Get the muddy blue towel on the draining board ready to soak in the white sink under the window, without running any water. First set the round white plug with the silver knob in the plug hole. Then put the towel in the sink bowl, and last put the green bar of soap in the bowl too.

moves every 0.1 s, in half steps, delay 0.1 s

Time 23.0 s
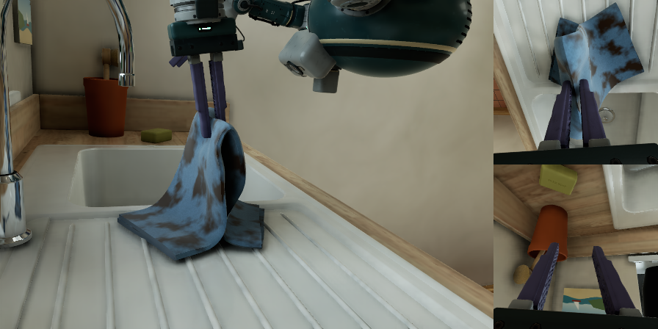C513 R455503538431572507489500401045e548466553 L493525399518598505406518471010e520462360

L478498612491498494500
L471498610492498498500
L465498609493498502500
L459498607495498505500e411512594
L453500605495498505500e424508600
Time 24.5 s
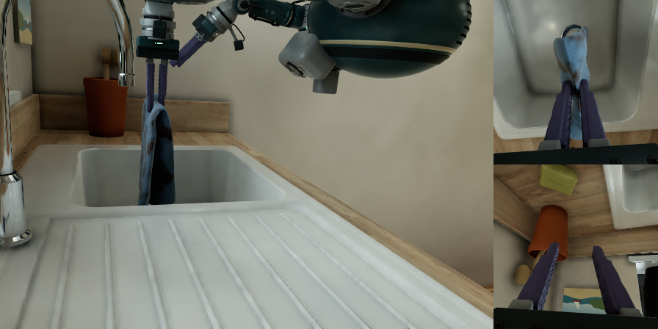C513 R455503538431572507489500401045e548467553 L453528474494600506405496468010e480470421

L425510565514498526500
L442508547511500522500
L467504524
L483502508502500507500
L494500500
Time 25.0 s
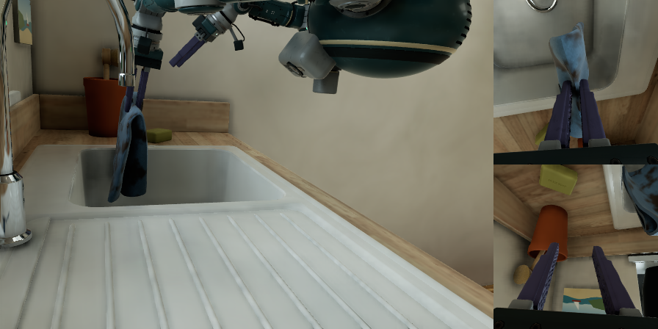C513 R455503538431572507489500401045e548467553 L440530486480597515407486467010e482472430

hold
hold
hold
hold
hold
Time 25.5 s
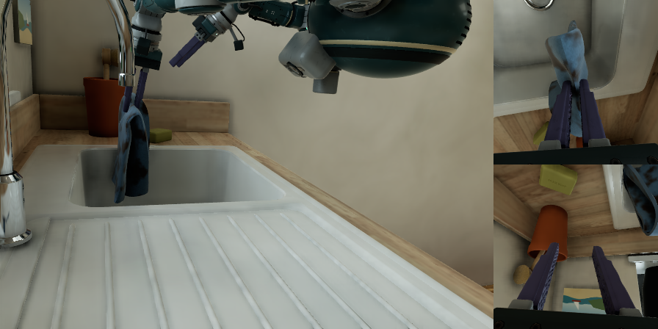C513 R455503538431572507489500401045e548467553 L440530486479597515407485466010e482472430

L496498499499500502500
hold
hold
L500500500
hold
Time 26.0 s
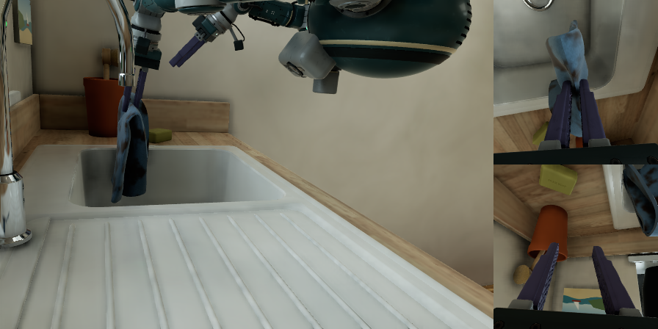C513 R455503538431572507489500401045e548467553 L439530486479597515407485466010e482472430

hold
hold
hold
hold
hold
